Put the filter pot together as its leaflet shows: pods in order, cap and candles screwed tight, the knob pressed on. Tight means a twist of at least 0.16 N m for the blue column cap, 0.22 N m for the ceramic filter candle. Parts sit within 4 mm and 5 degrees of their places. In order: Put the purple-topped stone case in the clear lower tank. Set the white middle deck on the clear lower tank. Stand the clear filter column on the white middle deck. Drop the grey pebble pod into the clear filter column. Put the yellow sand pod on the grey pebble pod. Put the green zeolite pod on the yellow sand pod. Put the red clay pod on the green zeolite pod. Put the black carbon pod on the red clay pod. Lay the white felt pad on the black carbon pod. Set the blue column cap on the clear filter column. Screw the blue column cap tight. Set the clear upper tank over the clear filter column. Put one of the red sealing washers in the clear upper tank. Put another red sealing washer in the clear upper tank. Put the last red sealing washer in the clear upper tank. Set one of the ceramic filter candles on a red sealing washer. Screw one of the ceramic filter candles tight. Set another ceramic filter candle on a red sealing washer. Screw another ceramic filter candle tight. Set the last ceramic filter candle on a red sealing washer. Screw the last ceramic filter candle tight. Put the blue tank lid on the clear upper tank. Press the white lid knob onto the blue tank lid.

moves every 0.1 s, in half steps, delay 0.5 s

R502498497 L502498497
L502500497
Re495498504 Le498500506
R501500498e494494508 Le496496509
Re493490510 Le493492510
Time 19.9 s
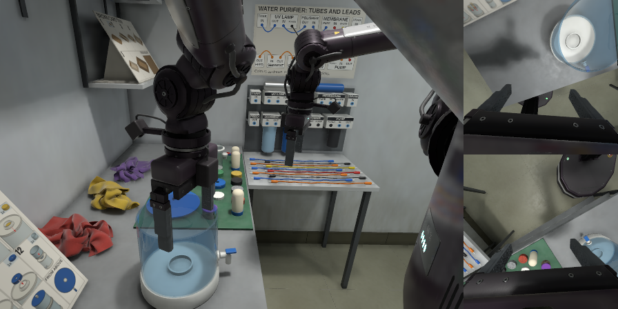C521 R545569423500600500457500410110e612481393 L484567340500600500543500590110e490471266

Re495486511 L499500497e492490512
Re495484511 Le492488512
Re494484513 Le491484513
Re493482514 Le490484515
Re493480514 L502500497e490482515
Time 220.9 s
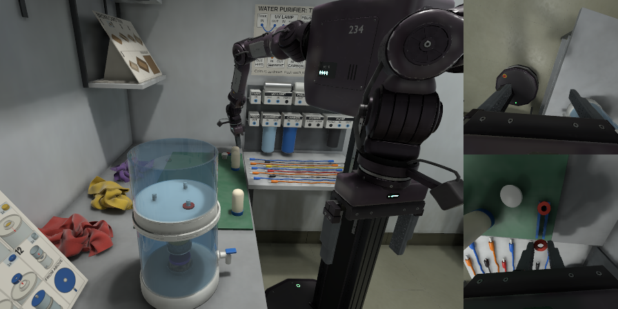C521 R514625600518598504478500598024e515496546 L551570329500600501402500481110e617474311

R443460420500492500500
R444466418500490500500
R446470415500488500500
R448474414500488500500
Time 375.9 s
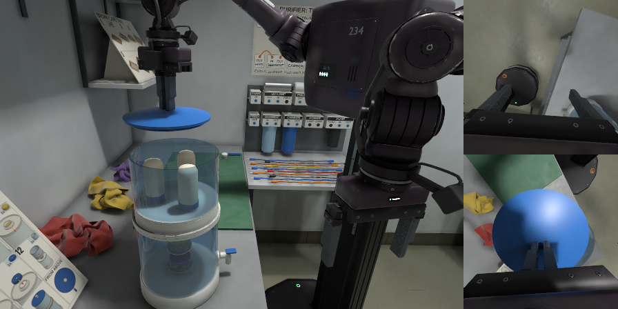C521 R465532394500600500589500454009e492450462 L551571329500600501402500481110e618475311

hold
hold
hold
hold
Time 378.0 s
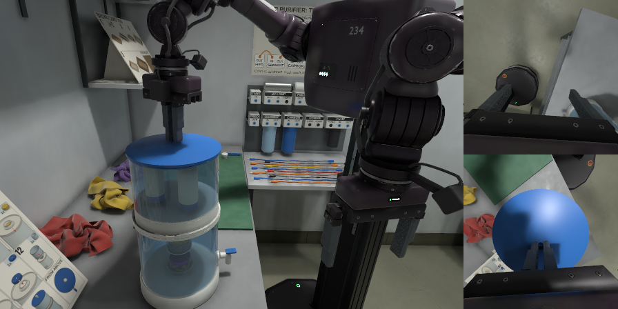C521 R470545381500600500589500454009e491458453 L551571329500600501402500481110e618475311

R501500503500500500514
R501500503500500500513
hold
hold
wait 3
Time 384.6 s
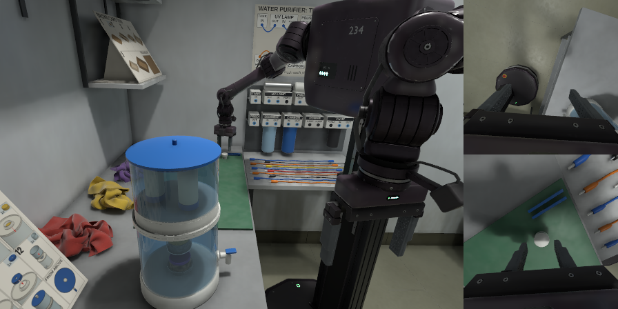C521 R494624586500600500591500458050e545512553 L551571329500600501402500481110e617474311

R504536498e491546477
R504520498e495526487
hold
R503498499
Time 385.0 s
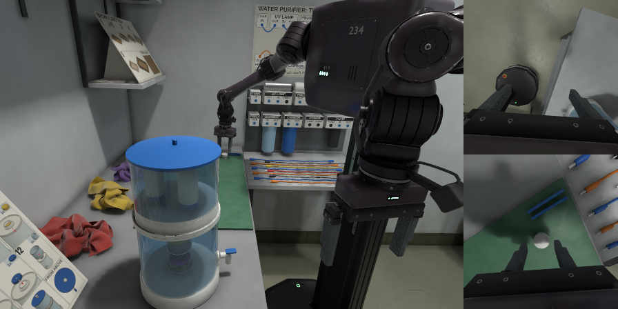C521 R494628586500600500591500458050e545519551 L551571329500600501402500481110e617475311

R503498499500500500460
R503498499500500500460
R501498498500500500460
hold
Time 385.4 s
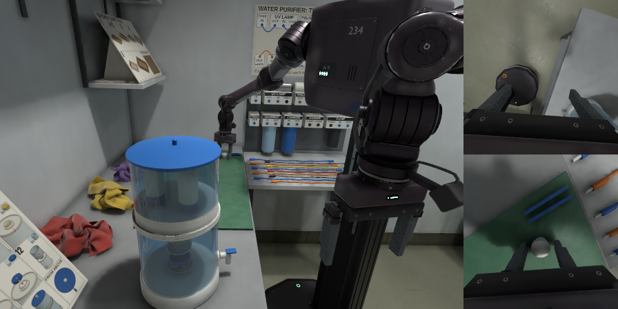C521 R494634586500600499591500458050e544525547 L551571329500600501402500481110e617475311

hold
R502498501502500501460
R503498499500500500490
R503498499500500500490
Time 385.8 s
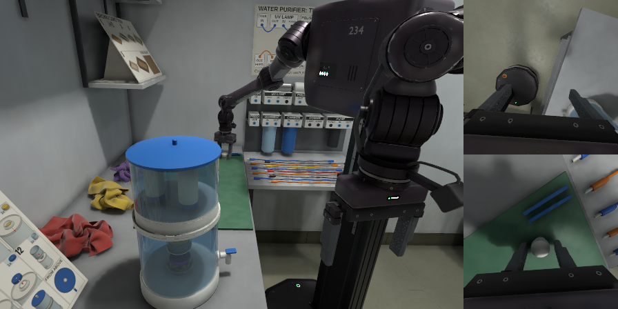C521 R494634586500600499591500458050e543525547 L551571329500600501402500481110e617475311

R501494498500500500490
R503476499
R503456499e526490508
R504452501e527490506
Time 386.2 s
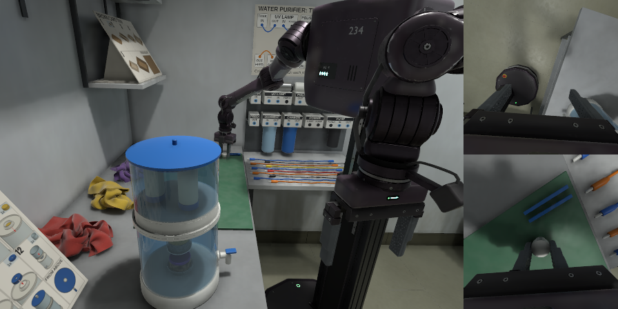C521 R494634586500600500591500458032e544525547 L551571329500600501402500481110e617475311

R504460501
R503476499
hold
hold
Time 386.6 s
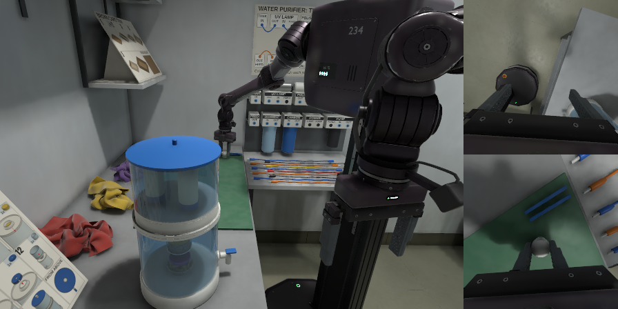C521 R494629586500600500591500458032e547524549 L551571329500600501402500481110e617475311

hold
R501478488
R497458472
R494448448
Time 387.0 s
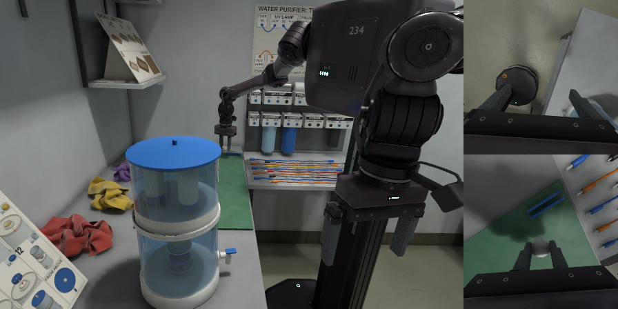C521 R494624586500600500591500458032e549522550 L551571329500600501402500481110e617475311

R489448427e533476508
R486454411e520460513
R484462402499498502500e505448518
R484466399e494450515
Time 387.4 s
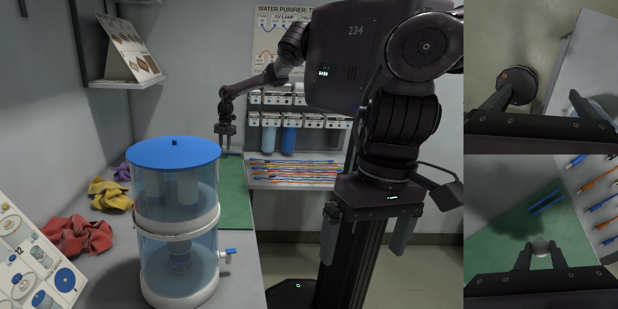C521 R493619583500600500591500458032e552520550 L551571329500600501402500481110e617475311

R485468401e482458512
R485466401498500499500e470454511
R487466399e463460509
R485466398e458466505
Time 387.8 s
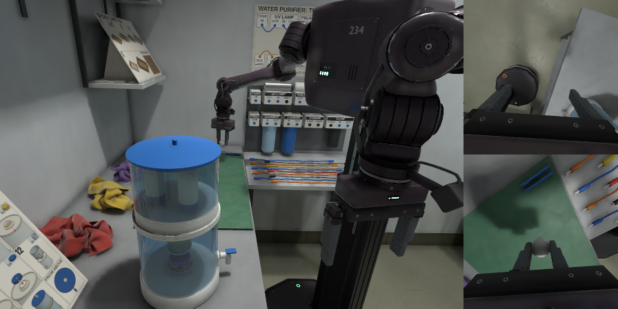C521 R490609565499600500591501458032e557512553 L551571329500600501402500481110e617474311

R485466401e450466502
R487464402e443470498
R487464402500498500500e438474494
R487462402e434476491
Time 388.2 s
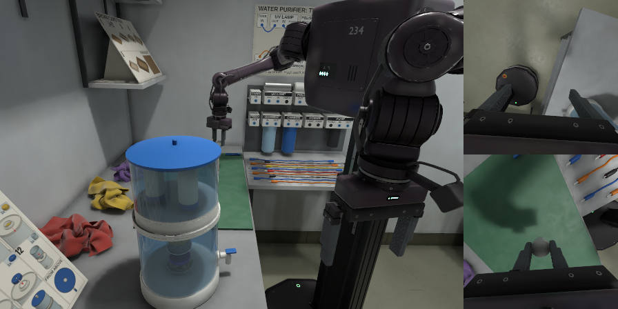C521 R486602542500600500591500459032e552503556 L551571329500600501402500481110e617475311

R488460404e432488486
R489458403e430494482
R488454404e424496473
R491454407498498499500
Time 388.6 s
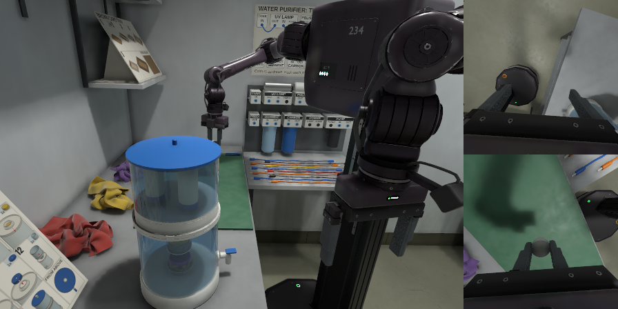C521 R482595520500600500591500459032e540496555 L551571329500600501402500481110e617474311

R489452406
R491452407
R491450407
R493448408
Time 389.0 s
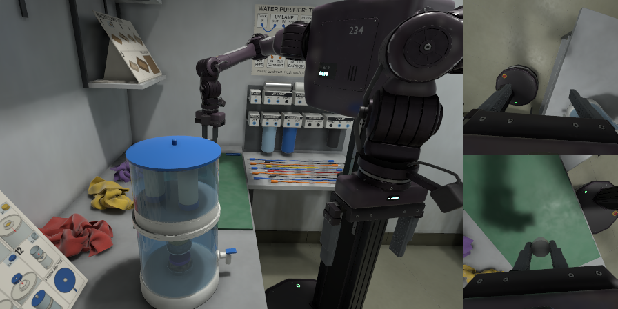C521 R479586499500600500591500459032e525494551 L551571329500600501402500481110e617475311

R493448408500498500500e427464433
R494448409e431452427
R494444409e440440421
R496446410e451428416
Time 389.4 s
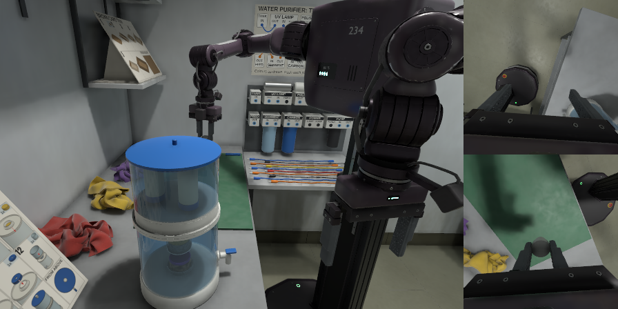C521 R476575478500600500592500460032e508491542 L551571329500600501402500481110e618475311

R496444410e463420412
R496446410e475420408
R495446412500498500500e481434410
R496448410e488442407
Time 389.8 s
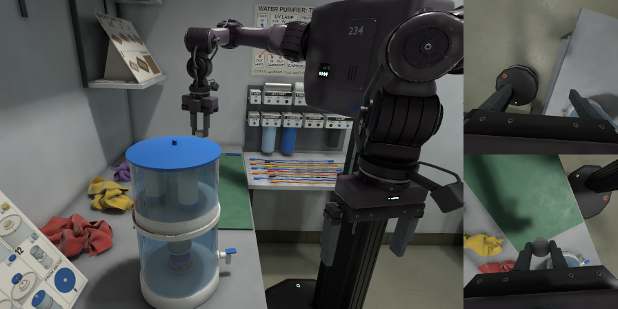C521 R474564457500600500592500461032e494481527 L551571329500600501402500481110e618475311

R497450408e496446406
R496452406e500460408
R499456405e506462405
R499460405e516462402
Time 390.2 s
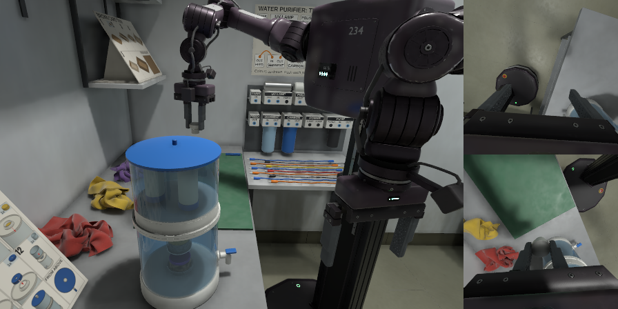C521 R473552437500600500592500461032e487464507 L551571329500600501402500481110e618475311

R499462402e517474400
R499468402e518490399
R499476402e521500398
R497490411e522508406
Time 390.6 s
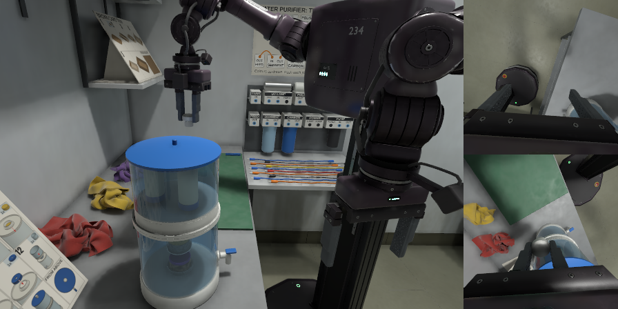C521 R472541416500600500592500462032e488453487 L551571329500600501402500481110e618475311

R499502427
R500514454
R500522478
R498516496497498501500
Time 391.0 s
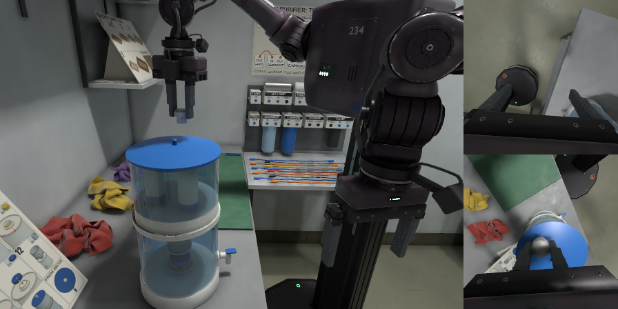C521 R471535393500600500592500462032e492450465 L551571329500600501402500481110e618475311

hold
hold
R503498502
hold
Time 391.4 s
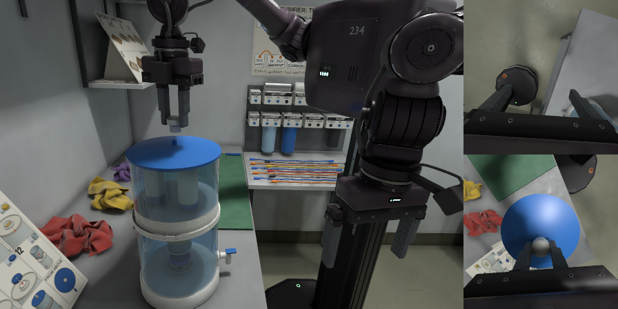C521 R471537381500600500592500462032e495453452 L551571329500600501402500481110e618475311

hold
R501500506
R500500507
R500500507
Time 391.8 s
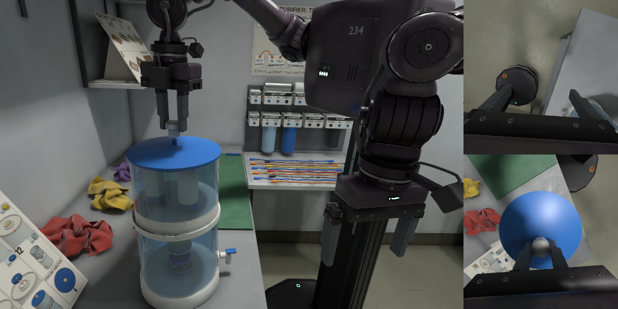C521 R470538381500600499593500462032e494453452 L551571329500600501402500481110e618475311

hold
R502498504
hold
R502500504
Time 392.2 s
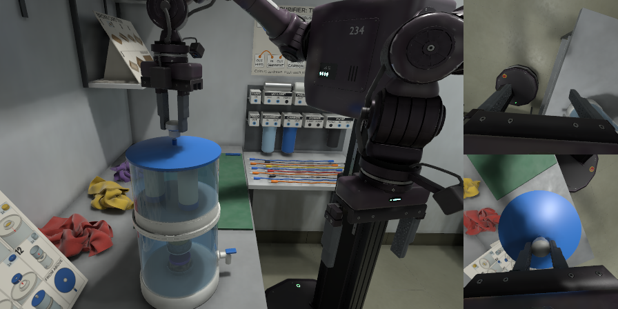C521 R470538381500600500593500462032e494453453 L551571329500600501402500481110e618475311

R501506506
R501510506
R501510506
R502508504
hold
R502500504
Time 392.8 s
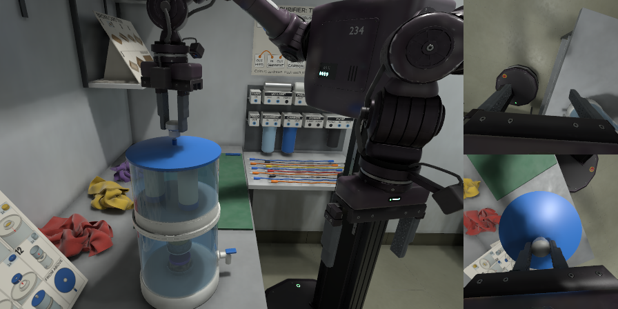C521 R470539381500600500593500462032e494454453 L551571329500600501402500481110e618475311

hold
hold
hold
hold
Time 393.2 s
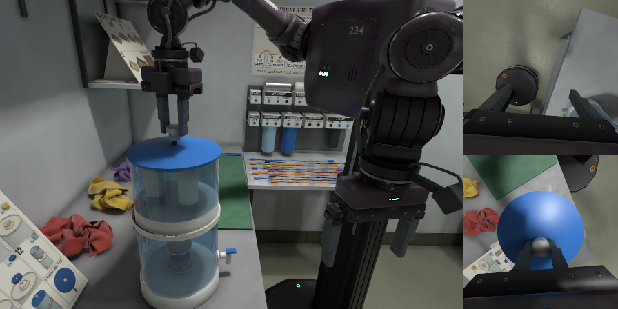C521 R470541381500600499593500462032e493455453 L551571329500600501402500481110e618475311

R501498506
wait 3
R501506506
R501514506
R502516504
R501514503
hold
hold
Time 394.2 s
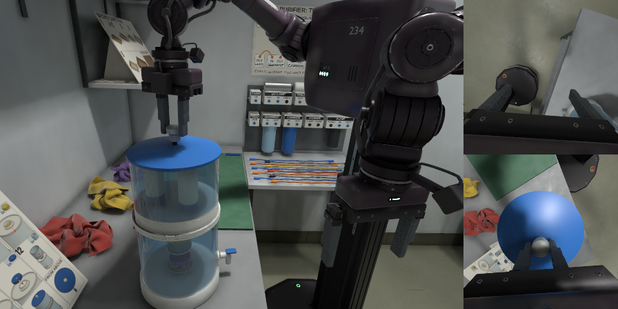C521 R470541381500600499593500462032e493455453 L551571329500600501402500481110e618475311

hold
R499504504
R499500504
R499494504
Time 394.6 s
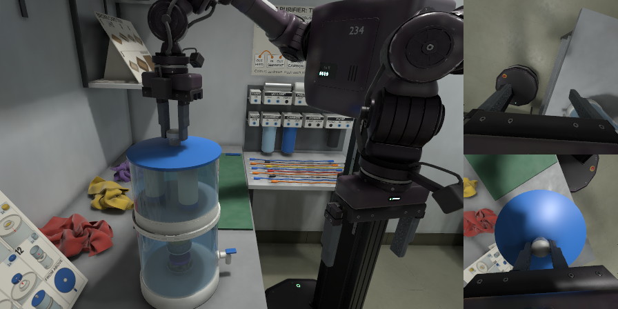C521 R470543382500600499593499462032e492456453 L551571329500600501402500481110e618475311

R501490503
hold
R504494505
hold
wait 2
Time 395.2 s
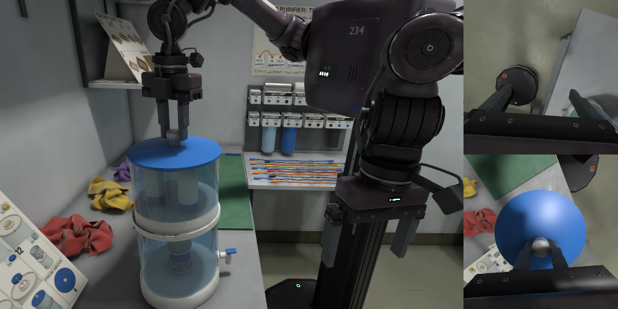C521 R470543382500600499593500462032e493456453 L551571329500600501402500481110e618475311

R501498503
hold
R501502503
R502506504500500500520
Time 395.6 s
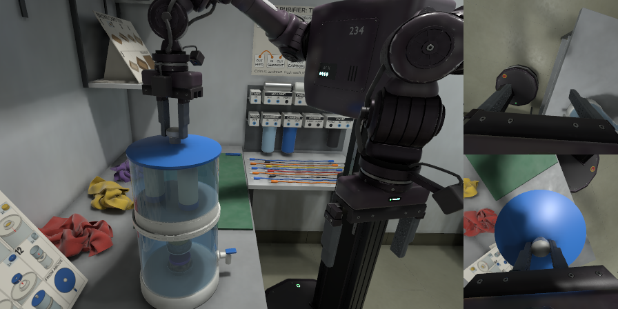C521 R470542382500600499593500462032e493455453 L551571329500600501402500481110e618475311

hold
hold
hold
hold
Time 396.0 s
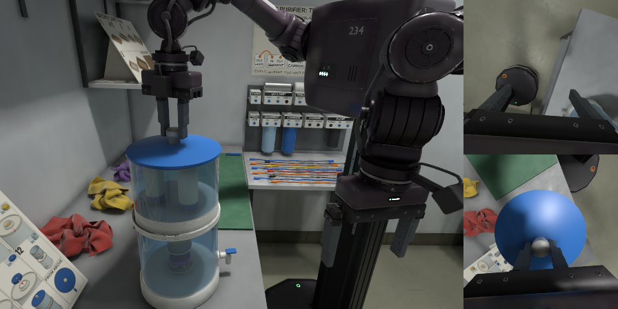C521 R470542381500600500593500462032e493456453 L551571329500600501402500481110e618475311

hold
hold
hold
R501478503
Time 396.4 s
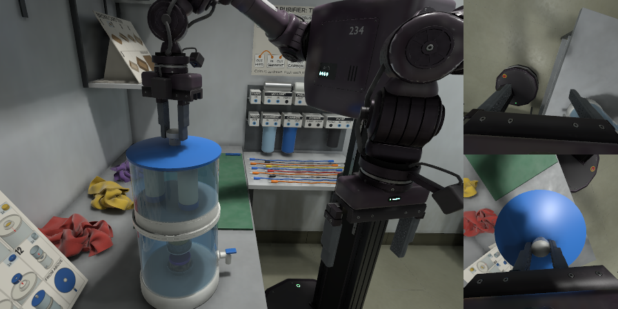C521 R470543381500600499593500462039e492456453 L551571329500600501402500481110e618475311

R501458506
R505456513
R509466526e507478514
R514480543
R521494562
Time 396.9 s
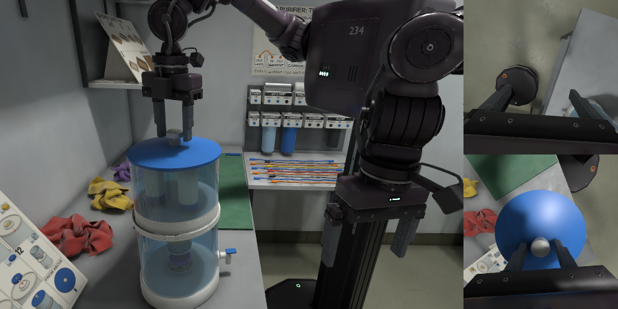C521 R470543381500600500593500462052e493455453 L551571329500600501402500481110e618475311

R526500583
R530498595e493482585
R535500599e504476587
R536500597e505488585
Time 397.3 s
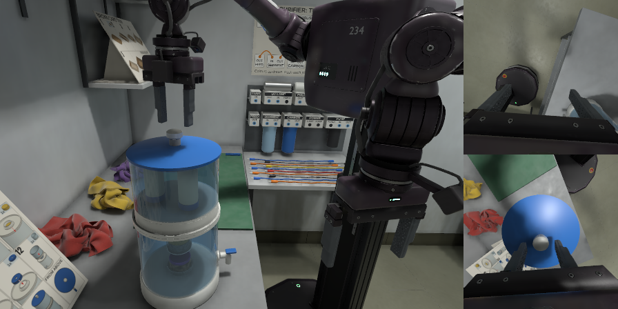C521 R471534385500600500593500462052e494450459 L551571329500600501402500481110e618475311

R531500589e504500580
R526500578
R521500562
R514500543
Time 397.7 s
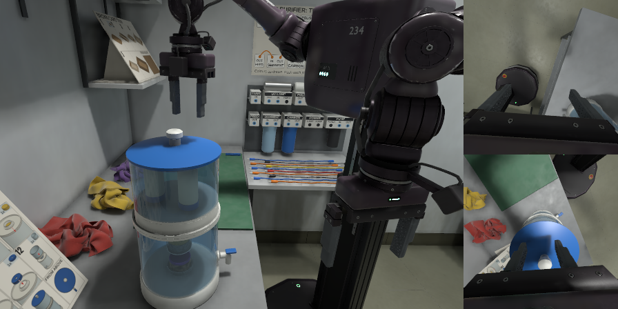C521 R477534403500600499593500462052e492446479 L551571329500600501402500481110e618475311

R507498522
hold
hold
hold
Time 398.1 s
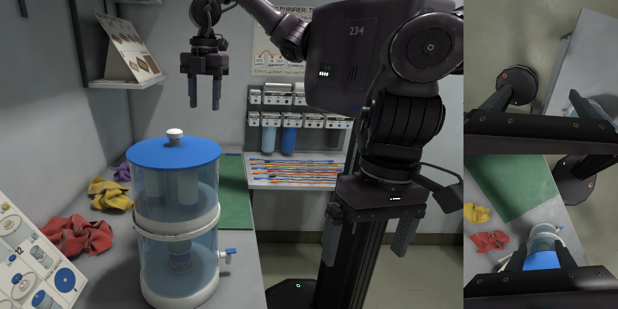C521 R484534421500600499593500462052e493447496 L551571329500600501402500481110e618475311

hold
hold
hold
hold
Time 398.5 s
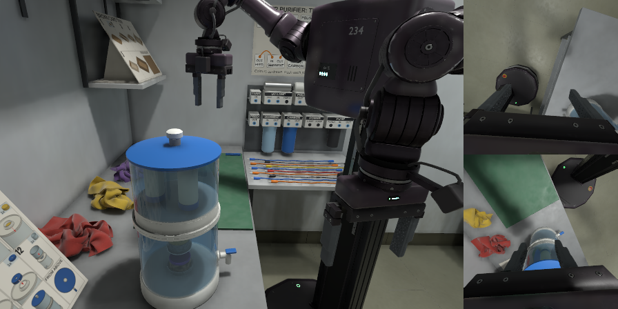C521 R485534425500600499593500462052e493448498 L551571329500600501402500481110e618475311

R502500501
hold
hold
hold
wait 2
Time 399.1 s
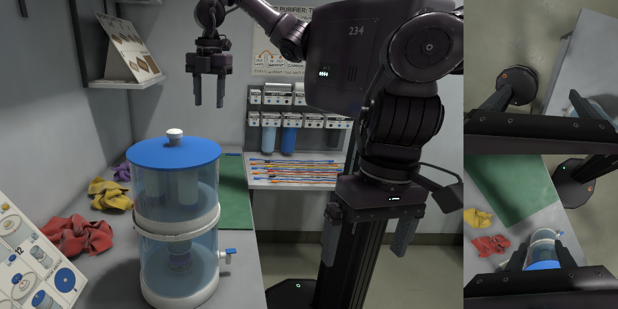C521 R485534425500600500593500462052e493448498 L551571329500600501402500481110e618475311

hold
hold
hold
hold
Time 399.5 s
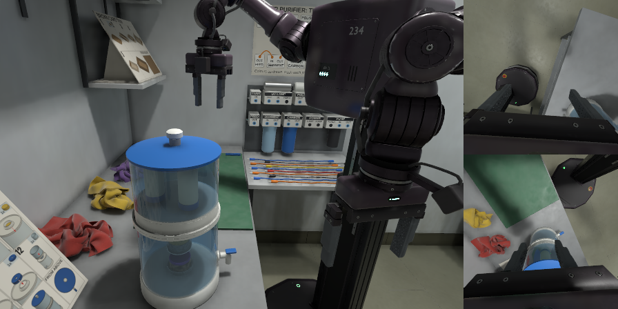C521 R485534424500600500593500462052e493448498 L551571329500600501402500481110e618475311

hold
hold
hold
hold
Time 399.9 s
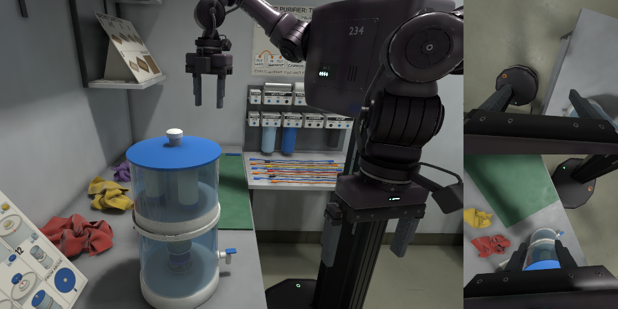C521 R485534424500600500593500462052e493448498 L551571329500600501402500481110e618475311

done
